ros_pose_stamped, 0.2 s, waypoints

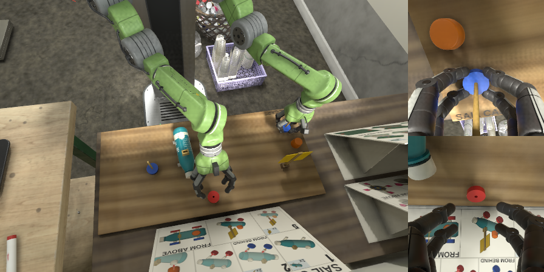R 696 72 89, 54 3 -84, -5 100 0, 60, tips 18 -38 146, 18 38 146, -18 38 146, -18 -38 146. L 499 411 26, 0 0 -100, -21 -98 0, 17, tips 19 16 146, 18 -17 145, -18 -16 146, -18 17 146. Base. Camera 798 -10 740, -39 12 -91, 18 98 5
right_pose: {position: {x: 0.6958, y: 0.0725, z: 0.0886}, orientation: {x: -0.025, y: 0.960, z: 0.006, w: 0.279}}
right_gripper: {position: 0.0596}
right_thumb: {thumb_x: 0.0183, thumb_y: -0.0375, thumb_z: 0.1463}
right_index: {index_x: 0.0184, index_y: 0.0380, index_z: 0.1460}
right_middle: {middle_x: -0.0184, middle_y: 0.0379, middle_z: 0.1461}
right_ring: {ring_x: -0.0184, ring_y: -0.0376, ring_z: 0.1461}
left_pose: {position: {x: 0.4987, y: 0.4105, z: 0.0259}, orientation: {x: 0.994, y: -0.106, z: -0.001, w: 0.001}}
left_gripper: {position: 0.0173}
left_thumb: {thumb_x: 0.0189, thumb_y: 0.0163, thumb_z: 0.1458}
left_index: {index_x: 0.0184, index_y: -0.0170, index_z: 0.1454}
left_middle: {middle_x: -0.0184, middle_y: -0.0164, middle_z: 0.1457}
left_ring: {ring_x: -0.0184, ring_y: 0.0168, ring_z: 0.1456}
base: {forward: 0.0000, left: 0.0000, turn_left: 0.000}

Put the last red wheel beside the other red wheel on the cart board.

right_pose: {position: {x: 0.6989, y: 0.0726, z: 0.0827}, orientation: {x: -0.025, y: 0.960, z: 0.006, w: 0.279}}
right_gripper: {position: 0.0599}
right_thumb: {thumb_x: 0.0182, thumb_y: -0.0377, thumb_z: 0.1463}
right_index: {index_x: 0.0184, index_y: 0.0383, index_z: 0.1460}
right_middle: {middle_x: -0.0184, middle_y: 0.0382, middle_z: 0.1461}
right_ring: {ring_x: -0.0184, ring_y: -0.0378, ring_z: 0.1461}
left_pose: {position: {x: 0.4979, y: 0.4109, z: 0.0236}, orientation: {x: 0.994, y: -0.106, z: -0.003, w: 0.000}}
left_gripper: {position: 0.0022}
left_thumb: {thumb_x: 0.0172, thumb_y: 0.0033, thumb_z: 0.1408}
left_index: {index_x: 0.0204, index_y: -0.0030, index_z: 0.1394}
left_middle: {middle_x: -0.0164, middle_y: -0.0023, middle_z: 0.1407}
left_ring: {ring_x: -0.0164, ring_y: 0.0038, ring_z: 0.1407}
base: {forward: 0.0001, left: 0.0000, turn_left: 0.000}
